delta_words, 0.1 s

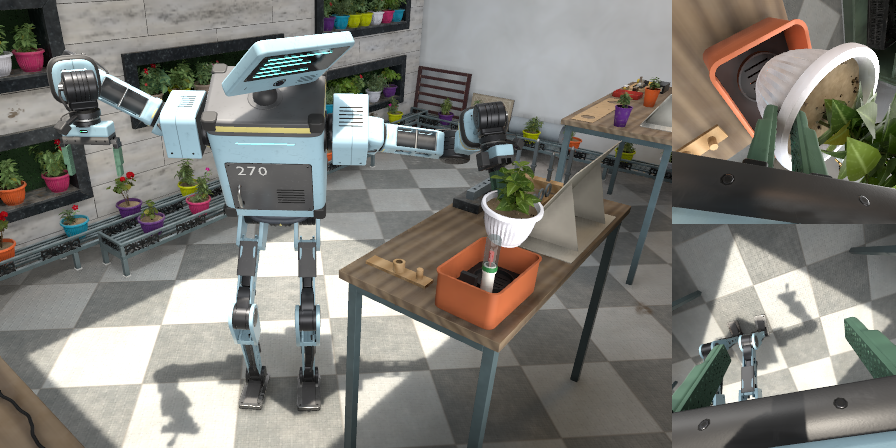R -590 501 1299, 0 100 0, -100 0 2, 110. L 430 562 1317, 13 86 -49, 19 -51 -84, 14. Base. Camera 807, 1 44 90, 100 -1 0

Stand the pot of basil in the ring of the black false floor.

R left 1 L left 9 down 8 near 17 tipnear 1 cw 7 close 14 B500500500
